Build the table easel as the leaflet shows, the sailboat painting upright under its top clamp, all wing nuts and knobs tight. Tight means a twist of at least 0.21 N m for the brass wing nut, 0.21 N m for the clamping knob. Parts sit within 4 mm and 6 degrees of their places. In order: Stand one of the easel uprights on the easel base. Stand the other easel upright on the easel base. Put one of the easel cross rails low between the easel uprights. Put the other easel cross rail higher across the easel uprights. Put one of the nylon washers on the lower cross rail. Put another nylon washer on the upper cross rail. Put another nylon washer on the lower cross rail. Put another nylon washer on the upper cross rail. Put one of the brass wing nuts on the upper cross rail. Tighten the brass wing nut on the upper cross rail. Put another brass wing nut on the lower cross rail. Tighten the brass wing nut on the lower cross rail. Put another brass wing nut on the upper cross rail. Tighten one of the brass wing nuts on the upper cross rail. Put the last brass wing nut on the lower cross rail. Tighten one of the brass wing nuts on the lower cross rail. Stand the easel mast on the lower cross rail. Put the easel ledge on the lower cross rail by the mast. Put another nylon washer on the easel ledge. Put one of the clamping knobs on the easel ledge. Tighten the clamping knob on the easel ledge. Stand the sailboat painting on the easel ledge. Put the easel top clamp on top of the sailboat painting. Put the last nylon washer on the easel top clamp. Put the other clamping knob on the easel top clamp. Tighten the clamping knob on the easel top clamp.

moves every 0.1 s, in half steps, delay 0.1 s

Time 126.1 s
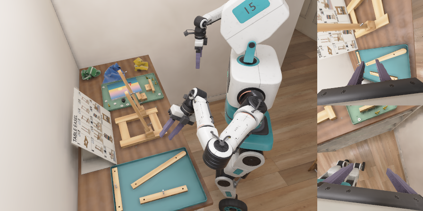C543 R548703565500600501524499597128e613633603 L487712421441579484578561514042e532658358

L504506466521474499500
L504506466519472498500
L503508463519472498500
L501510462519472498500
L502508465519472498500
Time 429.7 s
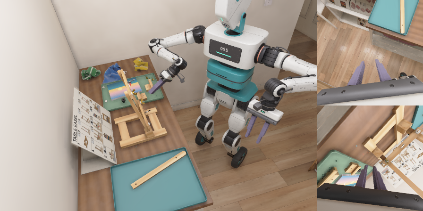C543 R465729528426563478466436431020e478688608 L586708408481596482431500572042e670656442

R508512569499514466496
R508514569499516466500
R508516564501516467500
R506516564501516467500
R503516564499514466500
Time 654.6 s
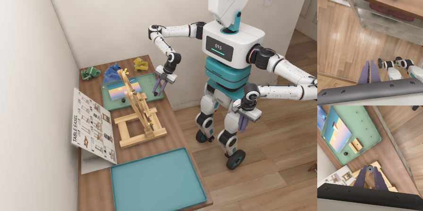C543 R474726519451587491580540455026e479660595 L587733442500600500437500578006e662668438

R506494467510476525500
R507494468510474525500
R507494468510474525500
R507494468510476525500
R507496468512476526500
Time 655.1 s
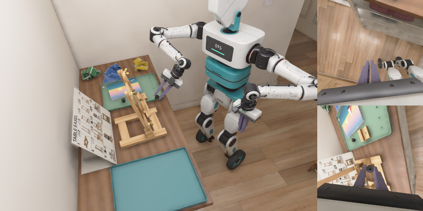C543 R476725510434574484575562479026e482658583 L587733441500600500437500578006e662668438

R506498470512478526500
R504498471513480527500
R499498470515484528500
R497498470516486530500
R496500469516486530500
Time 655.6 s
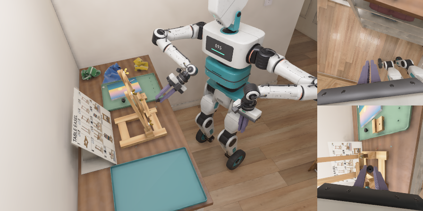C543 R477724502421557478559581501026e487657571 L587733442500600500437500578006e662668438

R495500470517488529500
R497498471517488529500
R497500470517486529500
R497500470517488529500
R494500472514490525500
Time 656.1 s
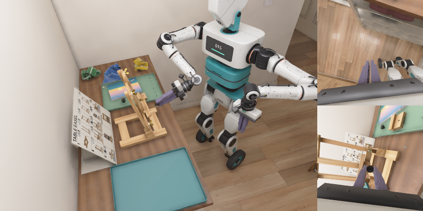C543 R476724494410537475532593520026e495658558 L587733441500600500437500578006e662668438

R490500475512490520500
R485502481512494513500
R480502486510496507500
R480504486506496505500
R484502487504498504500
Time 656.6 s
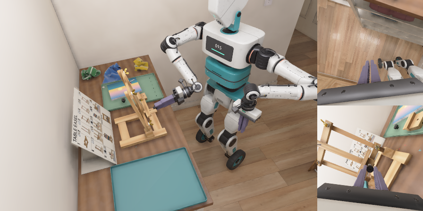C543 R473724487407524472515593533026e500660552 L587733441500600500437500578006e662668438

R488504492505500503500
R492502494
R495500497502498501500
hold
hold
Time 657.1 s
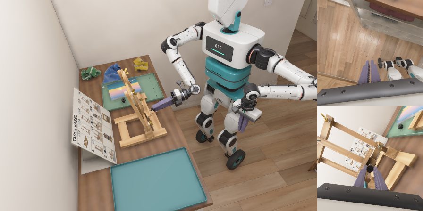C543 R470725485407523472511592536026e501660551 L587733441500600500437500578006e662668438

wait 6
R502500501
hold
hold
hold
R498502499
R496502500
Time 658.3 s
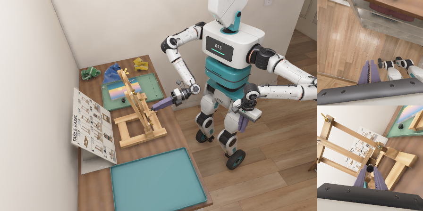C543 R470725485407523472511593536026e501660551 L587733441500600500437500578006e662668438

R494502499
R494500499
hold
R498500499
R498500499
hold
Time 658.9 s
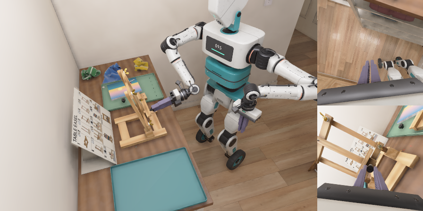C543 R469725485407523472511592536026e501660551 L587733441500600500437500578006e662668438

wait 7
R498500499
R496500500
hold
hold
R498498499
hold
hold
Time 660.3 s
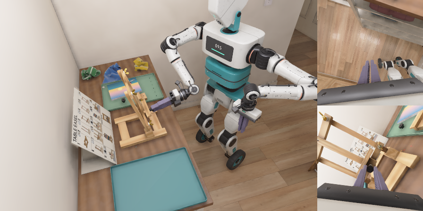C543 R468725485407523472512592536026e500660552 L587733441500600500437500578006e662668438

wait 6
R497500501
hold
R496502498
hold
R497502501
hold
hold
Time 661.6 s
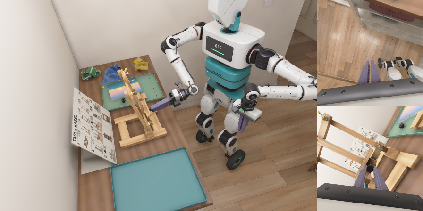C543 R468726485407523472512592536026e500660552 L587733441500600500437500578006e662668438

hold
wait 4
R500500500462510490500
R499500502424520477500
R499500502409522472500
R500500500408522474500
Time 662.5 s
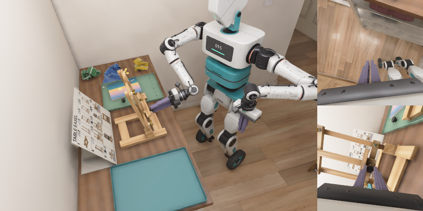C543 R468726485407523472521597509026e498664554 L587733441500600500437500578006e662668438

R500500500407522475500
R500500500409522476500
R500500500410520475500
R500502500408520474500
R501502498407522475500
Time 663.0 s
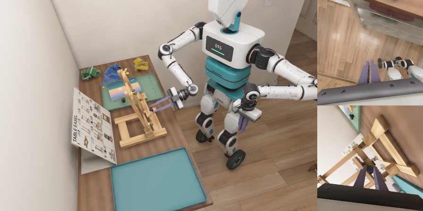C543 R468725485407523471537560429026e493677560 L587733441500600500437500578006e662668438

R499500497409522476500e499546515
R499500497410522475500
R501500498408520474500
R501500498408520474500
R501500498410522475500
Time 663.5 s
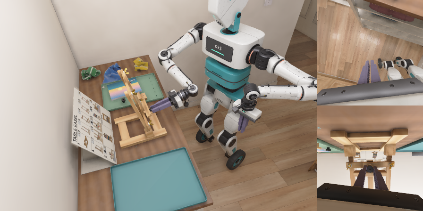C543 R467725485407522471523475406026e493691566 L587733441500600500437500578006e662669438

R501500498410522475500e512544515
R501500498408520474500
R501500498408520474500
R501500498408522474500
R501500498410522475500e521542511
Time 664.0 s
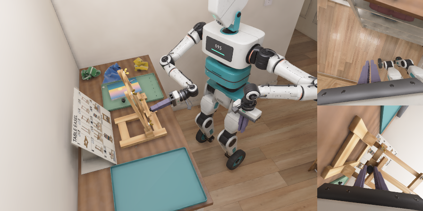C543 R467726485407522471492409458026e496704571 L587733442500600500437500578006e662668438

R501500498410520475500
R501500498408520474500
R500500500408522474500e527538509
R500498500408522474500
R500498500408522474500
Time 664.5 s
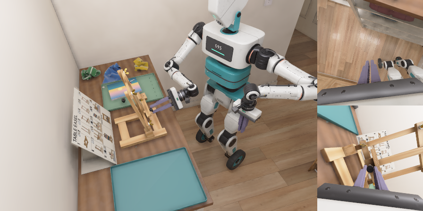C543 R467726485406521472468416544026e503715574 L587733442500600500437500578006e662668438

R500498500410522475500
R502500501410522475500e530532506
R502500501407520475500
R500500500407522475500
R499498502408522474500e538526501
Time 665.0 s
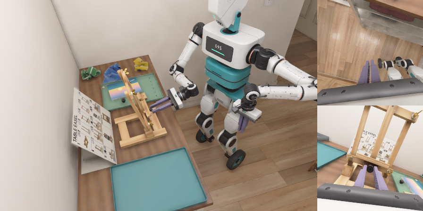C543 R467726485406522472469489595026e512725576 L587733441500600500437500578006e662669438

R499498502410520475500
R499498502410520475500
R499498502408522474497e539520497
R499498502408522474500
R499498502413520476500
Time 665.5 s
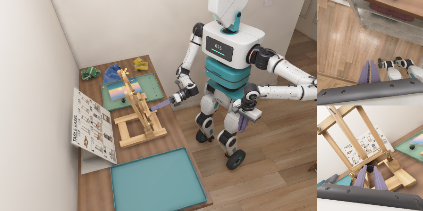C543 R467726485407523472496571571026e523732576 L587733441500600500437500578006e662668438

R499498502447514485500
R499498502482506495500
Re493498501
hold
hold
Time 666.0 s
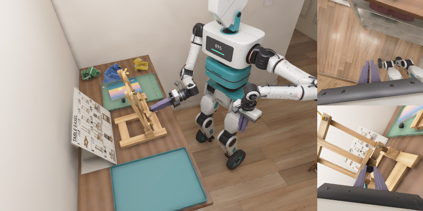C543 R467726484407523472512592536025e529734575 L587733441500600500437500578006e662668438

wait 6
R499498502500500500517
hold
hold
hold
hold
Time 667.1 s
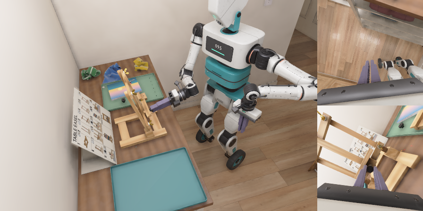C543 R467725485407523472512593536032e528734576 L587733441500600500437500578006e662668438

hold
R501504498520496505500
R500502500559486516500
R500500500586478525500e460482504
R500498500596478528500
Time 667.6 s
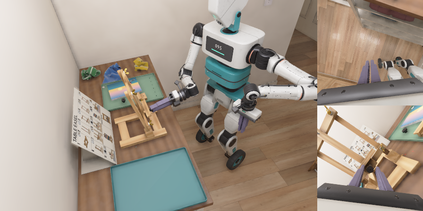C543 R467726485407523472505584554042e526733576 L587733441500600500437500578006e662668438

R500500500598478527500e455476500
R501502498598478527500
R500502500596476526500
R500500500596478526500e458468499
R500500500598478527500
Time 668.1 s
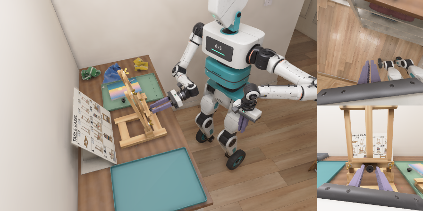C543 R467726485406522472473506596042e515727576 L587733441500600500437500578006e662669438

R500500500598478527500
R501500498596478526500e462460494
R501498498596478526500
R498500499598478527500
R500500500598476527500
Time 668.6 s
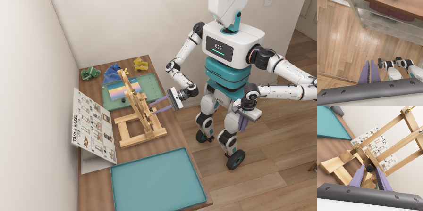C543 R467726485406521472467423554042e504717574 L587733441500600500437500578006e662668438

R500500500596476526500e470452489
R498500499596478526500
R497500501597478529500
R500500500598478527500
R500500500596478526500e480448483
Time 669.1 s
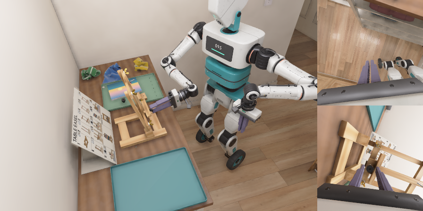C543 R467726485407521471491407463042e497705571 L587733441500600500437500578006e662668438

R501500498596478526500
R501500498596478526500
R500498500596478526500
R500500500598476527500
R500500500598476527500e496442478
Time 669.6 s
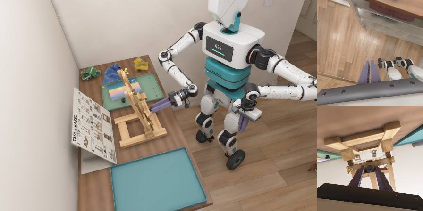C543 R467725485407522471523474406042e493691566 L587733441500600500437500578006e662668438

R500502500596478526500
R500502500596478526500
R501502498596478526500
R501500498596478526500
R500500500598478527500
